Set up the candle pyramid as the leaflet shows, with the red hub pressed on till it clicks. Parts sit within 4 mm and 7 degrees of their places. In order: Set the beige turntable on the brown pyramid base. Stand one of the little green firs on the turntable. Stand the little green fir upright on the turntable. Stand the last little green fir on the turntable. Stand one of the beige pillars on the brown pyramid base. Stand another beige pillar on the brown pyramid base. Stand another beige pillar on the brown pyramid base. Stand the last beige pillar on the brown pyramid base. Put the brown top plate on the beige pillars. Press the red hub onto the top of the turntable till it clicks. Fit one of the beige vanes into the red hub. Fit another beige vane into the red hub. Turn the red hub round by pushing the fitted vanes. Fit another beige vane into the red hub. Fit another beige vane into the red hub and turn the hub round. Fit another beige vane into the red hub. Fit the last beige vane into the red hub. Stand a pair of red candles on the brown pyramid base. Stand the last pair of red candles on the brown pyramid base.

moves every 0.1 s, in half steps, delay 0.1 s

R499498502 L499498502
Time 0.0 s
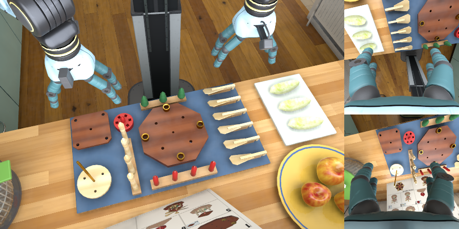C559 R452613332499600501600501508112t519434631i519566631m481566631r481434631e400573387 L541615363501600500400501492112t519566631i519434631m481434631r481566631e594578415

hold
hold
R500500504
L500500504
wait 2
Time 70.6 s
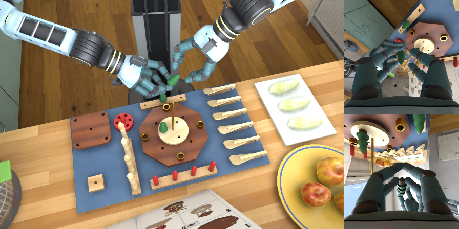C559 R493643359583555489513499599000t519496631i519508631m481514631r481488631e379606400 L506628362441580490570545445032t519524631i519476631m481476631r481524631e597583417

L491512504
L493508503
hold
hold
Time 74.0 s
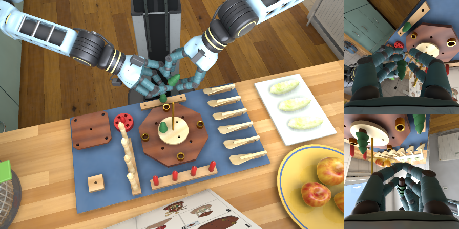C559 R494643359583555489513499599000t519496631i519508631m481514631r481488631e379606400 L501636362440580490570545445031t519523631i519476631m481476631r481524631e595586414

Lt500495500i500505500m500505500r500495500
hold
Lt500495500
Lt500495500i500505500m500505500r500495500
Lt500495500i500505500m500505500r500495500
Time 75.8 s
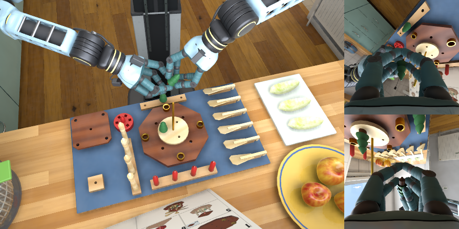C559 R494643359583555489513499599000t519496631i519508631m481514631r481488631e379606400 L501636362440580490570545445000t519505630i519493631m481483631r481516631e595586414

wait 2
Rt500505498i500492496m500489496r500511496
Rt500497499i500499498m500496498r500504498
Rt500488501i500508500m500503500r500496500
Rt500485500i500511500m500505500r500493500
Rt500488501m500505500r500493500
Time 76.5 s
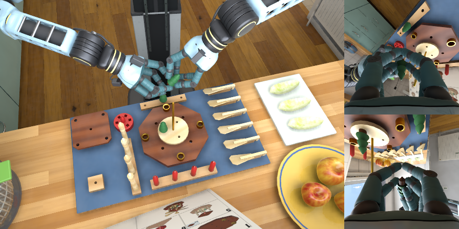C559 R494643359583555489513499599004t519490631i519510630m481516631r481486631e379606400 L501636362440580490570545445000t519505631i519493631m481484631r481516631e595586414

Rm500504500r500494500 Li500508496
Rr500497500 Lt500494497i500510496m500508497r500491497
Rm500501500r500499500 Lm500508497
Rm500499500r500501500
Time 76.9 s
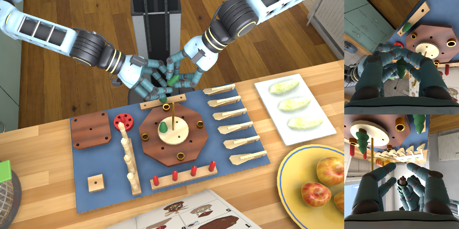C559 R494643359583555489513499599021t519481631i519518631m481520631r481480631e379606400 L501636362440580490570545445000t519504631i519493631m481486630r481514630e595586414

hold
R498498503
R495498504
R491494504
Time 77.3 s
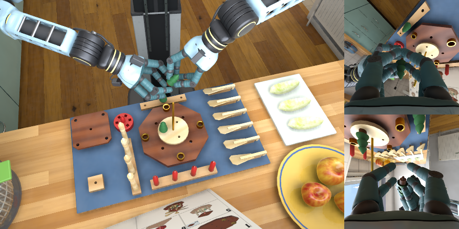C559 R493643359583555489513499599022t519481631i519519631m481519631r481481631e379606400 L501636362440580490570545445000t519504630i519493631m481487630r481513630e595586414

R483492504
R476490504
R472490506
R470488507
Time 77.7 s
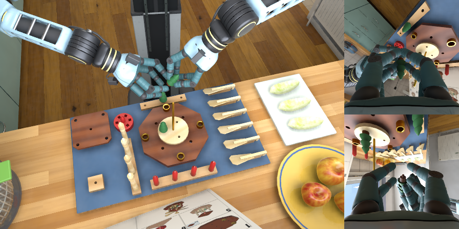C559 R490642360583555489513499599022t519481631i519519631m481519631r481481631e377606401 L501636362440580490570545445000t519504630i519493631m481487630r481513630e595586414

R470488507
R470486507
R468486506502502501500
R469482504501506506500
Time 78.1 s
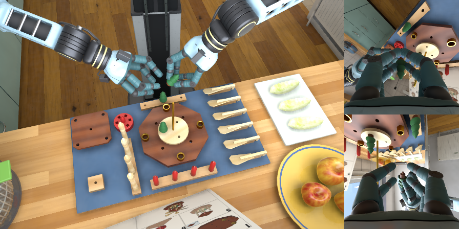C559 R485640361583555489513499599022t519481631i519519631m481519631r481481631e373604405 L501636363440580490570545445000t519504630i519493631m481487630r481513630e595586414

R467480500504512509500
R467478496505520515500
R468474491507526519500 L501500503
R467472489508530521500
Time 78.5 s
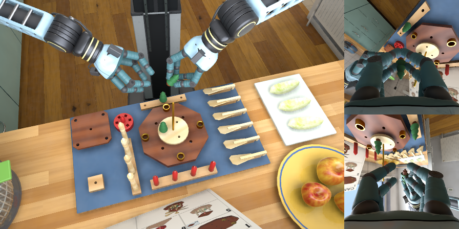C559 R479636360578560484522498598022t519481631i519519631m481519631r481481631e370601408 L501636362440580490570545445000t519504630i519493631m481487630r481513630e595586414

R467470489508532524500
R465470488508534524500
R465470488508534524500
R467472484508536524500i500501500e511470483
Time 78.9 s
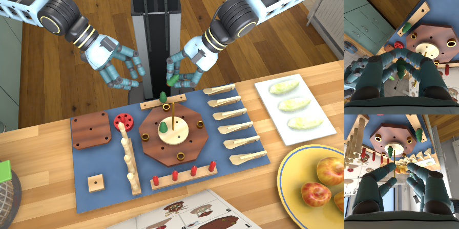C559 R472632357565571473541498591022t519481631i519519631m481519631r481481631e369596409 L501636363440580490570545445000t519504630i519493631m481487630r481513630e595586414

R472478480509536522500
R479484477512536519500t500499500m500501500r500499500
R485494474515536517500
R492498471517536515500i500501500
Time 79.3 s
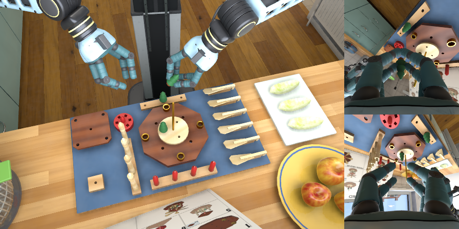C559 R467628353548581466560498580023t519480631i519520631m481519631r481481631e370591406 L501636363441580490570545445000t519504630i519493631m481487630r481513630e595586414

R496502472517536515500m500501500r500499500
R496504472517536515500t500499500i500502500m500501500r500499500
R496504472516536512500i500501500m500501500r500499500
R495504471516536512500t500498500i500501500m500502500r500498500
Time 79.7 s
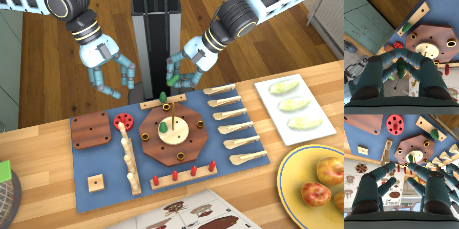C559 R465629348533588466576497565025t519480631i519521631m481520631r481480631e377589399 L501636362441580490570545445000t519504630i519493631m481487630r481513630e595586414

R496506469516536512500i500501500
R496506469518536513500
R498504470518536513500i500501500e549480467
R496504472516536512500t500499500i500501500m500501500r500499500
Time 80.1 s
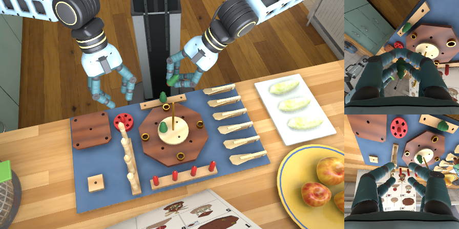C559 R464631342519593470589497546027t519478631i519522631m481522631r481478631e384588393 L501636363441580490570545445000t519504630i519493631m481487630r481513630e595586414

R498504473514532511500i500501500
R498502477511526509500
R498502485507520507500
R497500493504512505500
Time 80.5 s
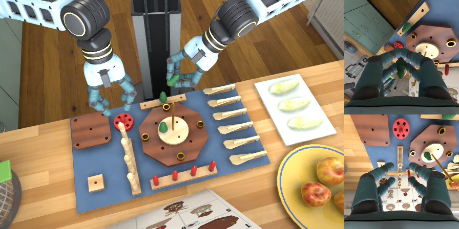C559 R464631337508597476596499529029t519477631i519522631m481523631r481477631e392585388 L501636362441580490570545445000t519504630i519493631m481487630r481513630e595586414

hold
hold
hold
R499500502500500500500 L499500502499500497500
L500502500498500496500
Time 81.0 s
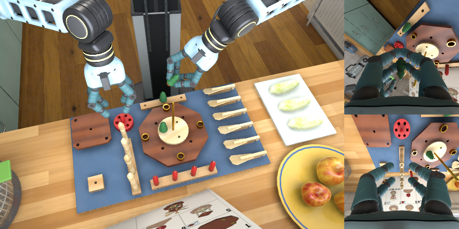C559 R463632336505597477597501525029t519477631i519523631m481523631r481477631e394585387 L501636363441580490570545445000t519504630i519493631m481487630r481513630e595586414

L500506496498500492500
L503508492496500488500
L505512489495500482500
L506516487495500478500e477480476
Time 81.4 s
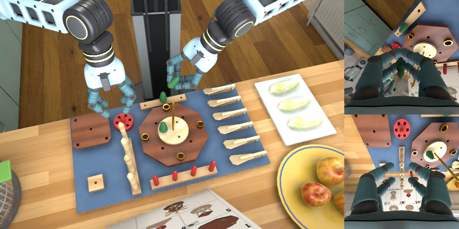C559 R463632336505597477597501525029t519477631i519523631m481523631r481477631e394585387 L501638361445583489572541444000t519504630i519493631m481487630r481513630e594586413

Re504502498 L505518484494500475500
L505520484494500472500
L506520483493500474500
L508520484493498474500e468480475
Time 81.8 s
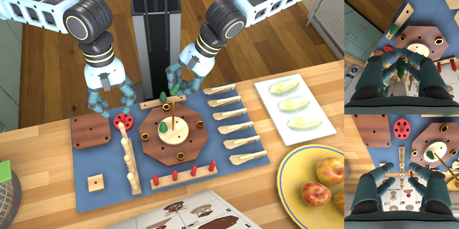C559 R463632336505597477597501525029t519477631i519523631m481523631r481477631e394585387 L503641358458590486577528443000t519504630i519493631m481487630r481513630e590583409

L508520484493498474500
L507520485494500472500
L505520484493500474500
L503522483494500475500
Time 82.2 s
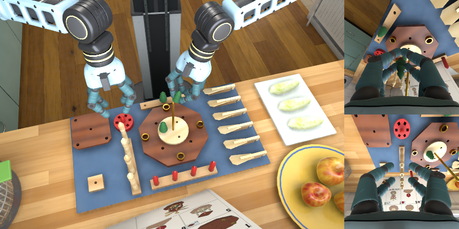C559 R463632336505597477597501525029t519477631i519523631m481523631r481477631e394585387 L504645355472594483580513442000t519504630i519493631m481487630r481513630e584580405

L502522482494500480500
L500522486495500482500
L497524489
L496526491497500493500
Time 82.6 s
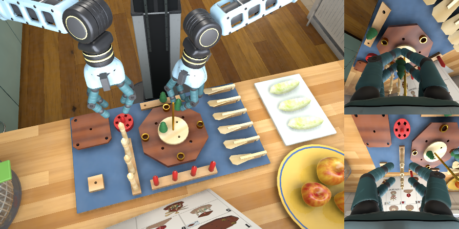C559 R463632336505597477597501525029t519477631i519523631m481523631r481477631e394585387 L505649351484597479581501442000t519504630i519493631m481487630r481513630e579579401

L496524491
L496524491
L497522493
L498520496
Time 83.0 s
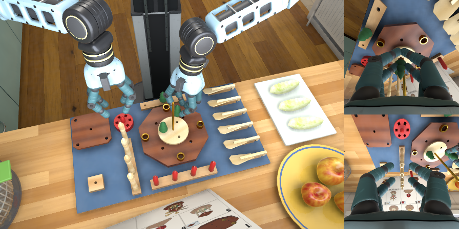C559 R463632336505597477597501525029t519477631i519523631m481523631r481477631e394585387 L504654349486597479581499442000t519504630i519493631m481487630r481513630e576580399

L498516499
L499514502
L499512502
L501510503
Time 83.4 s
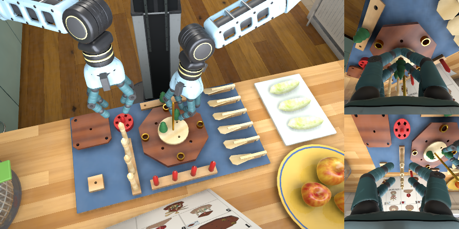C559 R463632336505597477597501525029t519477631i519523631m481523631r481477631e394585387 L504657349486597479581499442000t519504630i519493631m481487630r481513630e575582398

L501506503
L501504503
hold
hold
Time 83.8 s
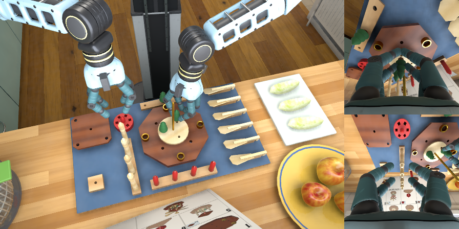C559 R463632336505597477597501525029t519477631i519523631m481523631r481477631e394585387 L504659349486597479581499442000t519504630i519493631m481487630r481513630e575583398

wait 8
L500500500
hold
L502502501
hold
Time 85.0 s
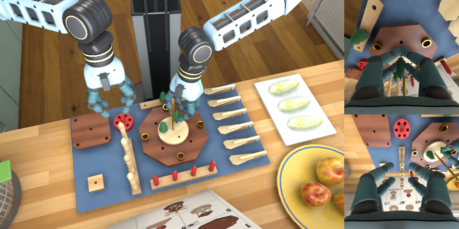C559 R463632336505597477597501525029t519477631i519523631m481523631r481477631e394585387 L504659348486597479581499442000t519504630i519493631m481487630r481513630e575583398

L502502504
L501504503
L502506501
L502506501
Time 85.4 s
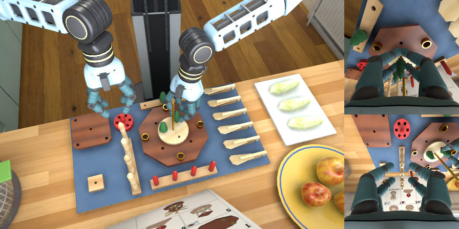C559 R463632336505597477597501525029t519477631i519523631m481523631r481477631e394585387 L504659348486597479581499442000t519504630i519493631m481487630r481513630e575583398

L502506501
L501506503
L502506504
L502506504
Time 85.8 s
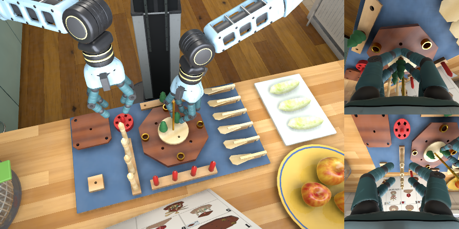C559 R463632336505597477597501525029t519477631i519523631m481523631r481477631e394585387 L504661348486597479581499442000t519504630i519493631m481487630r481513630e575584398

L501504503
hold
L499500502
hold
L501500503
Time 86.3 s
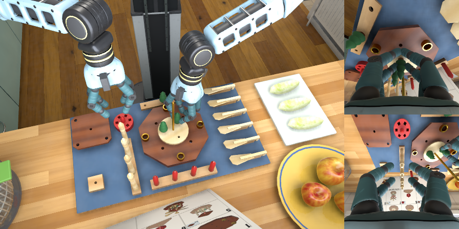C559 R463632336505597477597501525029t519477631i519523631m481523631r481477631e394585387 L504662348486597479581499442000t519504630i519493631m481487630r481513630e575584398

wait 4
Lt500497498i500507496m500506498r500494498
Lt500506500i500497499m500499500r500501500
Lt500517501i500486500m500491501r500509501
Lt500519501i500482501m500489501r500512501
Lm500489501r500512501
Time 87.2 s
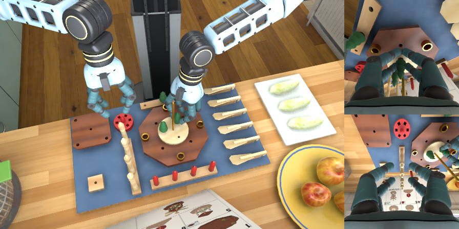C559 R463632336505597477597501525029t519477631i519523631m481523631r481477631e394585387 L504662348486597479581499442003t519510631i519490630m481485630r481515631e575585398

Lm500494500r500507500
Lr500503500
hold
hold
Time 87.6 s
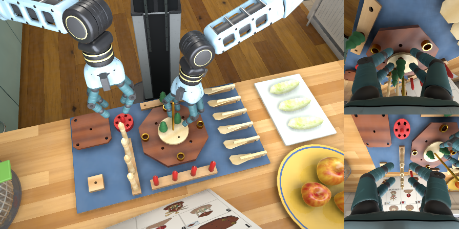C559 R463632336505597477597501525029t519477631i519523631m481523631r481477631e394585387 L504662348486597479581499442034t519525631i519475631m481475631r481525631e575585398

hold
L501496503
L500492504
L501484506
L505476508
L506468509
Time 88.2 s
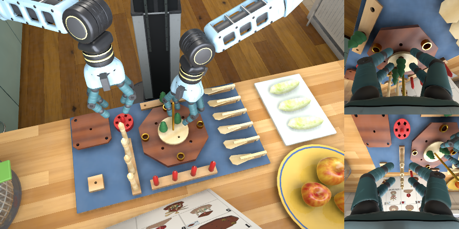C559 R463632336505597477597501525029t519477631i519523631m481523631r481477631e394585387 L504660349486597479581499442034t519525631i519475631m481475631r481525631e575584398

L506464509
L505462510
L505462510
L505468508
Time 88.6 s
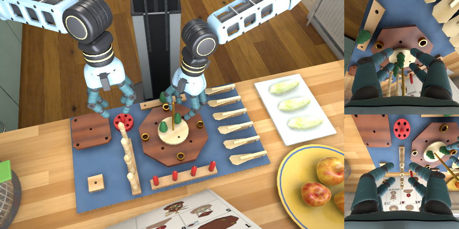C559 R463632336505597477597501525029t519477631i519523631m481523631r481477631e394585387 L505654350486597479581499442034t519525631i519475631m481475631r481525631e577581400

L503474507
hold
L502492504
hold
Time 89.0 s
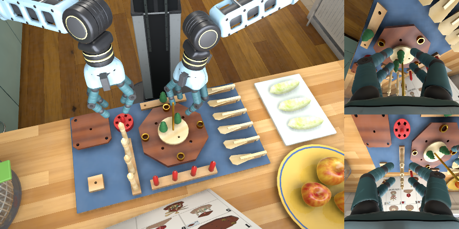C559 R463632336505597477597501525029t519477631i519523631m481523631r481477631e394585387 L506650351486597479581499442034t519525631i519475631m481475631r481525631e578580401

hold
hold
L497500508500498500500
L494500513500496500500e493492496
L486500522503494499500
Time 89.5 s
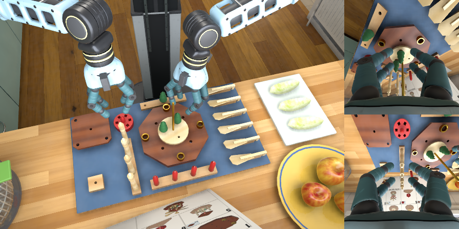C559 R463632336505597477597501525029t519477631i519523631m481523631r481477631e394585387 L506650351486597479582499442034t519525631i519475631m481475631r481525631e578579401

L481500530503492499500
L476502542503488499500
L472502548503486499500
L469504554504484498500
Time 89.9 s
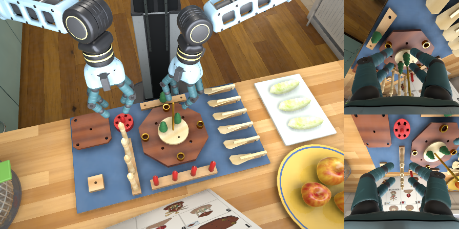C559 R463632336505597477597501525029t519477631i519523631m481523631r481477631e394585387 L503650357487597479585500447034t519525631i519475631m481475631r481525631e577578400

L467504557506484499500
L468506555506484499500
L473508551503486499500
L477516544503488499500
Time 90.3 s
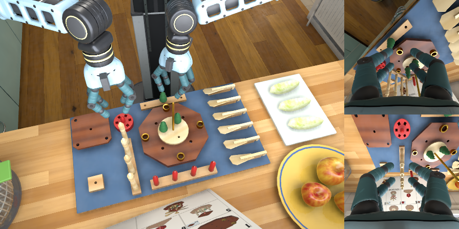C559 R463632336505597477597501525029t519477631i519523631m481523631r481477631e394585387 L497651366490598481590500456034t519525631i519475631m481475631r481525631e573577398

L479522537503492499500
L483528527
L486530519502498501500
L489532514e484510492
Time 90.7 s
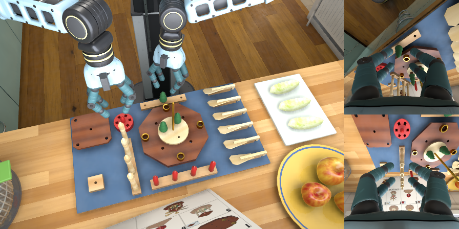C559 R463632336505597477597501525029t519477631i519523631m481523631r481477631e394585387 L493655372492598481592500460034t519525631i519475631m481475631r481525631e570578396

L491530511
L496528507
L497524505
L501522503
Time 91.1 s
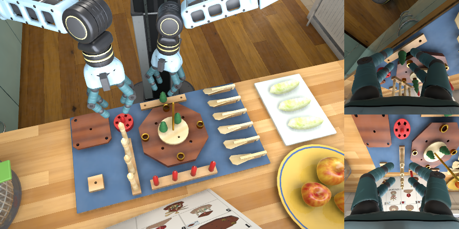C559 R463632336505597477597501525029t519477631i519523631m481523631r481477631e394585387 L492661373491598482592501460034t519525631i519475631m481475631r481525631e567580395

L501522503
L502522501
L500520500
L502518501
